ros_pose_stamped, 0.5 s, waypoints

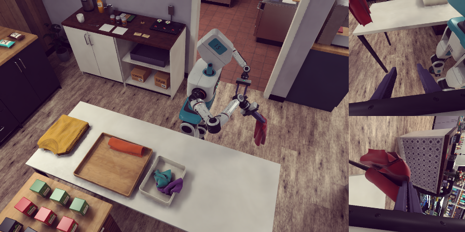R 545 -188 355, 82 0 -58, 58 0 82, 3. L 331 214 138, 4 -77 -64, -100 -5 0, 57. Base. Camera 367 -1427 1721, -24 59 -77, 93 38 -1
right_pose: {position: {x: 0.5454, y: -0.1876, z: 0.3548}, orientation: {x: 0.627, y: 0.628, z: 0.323, w: 0.327}}
right_gripper: {position: 0.0029}
left_pose: {position: {x: 0.3315, y: 0.2143, z: 0.1381}, orientation: {x: 0.657, y: -0.623, z: 0.308, w: 0.293}}
left_gripper: {position: 0.0573}
base: {forward: 0.0000, left: 0.0000, turn_left: 0.000}

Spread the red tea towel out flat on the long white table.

right_pose: {position: {x: 0.5462, y: -0.1876, z: 0.3543}, orientation: {x: 0.627, y: 0.629, z: 0.323, w: 0.327}}
right_gripper: {position: 0.0000}
left_pose: {position: {x: 0.3320, y: 0.2142, z: 0.1377}, orientation: {x: 0.657, y: -0.623, z: 0.307, w: 0.293}}
base: {forward: 0.1490, left: 0.0000, turn_left: 0.002}
